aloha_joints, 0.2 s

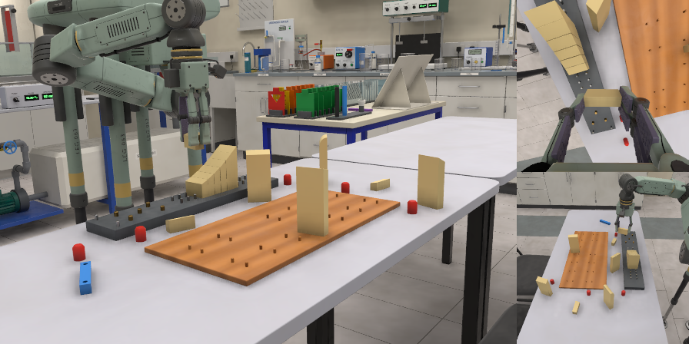R joints 104 106 -67 118 -65 101 -52, 516 -249 923, 1 -1 -100, 95 -30 1, 53. Torso joints 550. Base. Camera 1316 -994 1081, -63 75 -22, 77 64 -4
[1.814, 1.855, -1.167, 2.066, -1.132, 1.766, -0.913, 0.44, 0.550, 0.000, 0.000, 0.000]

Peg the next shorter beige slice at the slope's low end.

[1.943, 1.785, -1.205, 2.231, -1.173, 1.717, -1.102, 0.33, 0.550, 0.000, 0.000, 0.000]
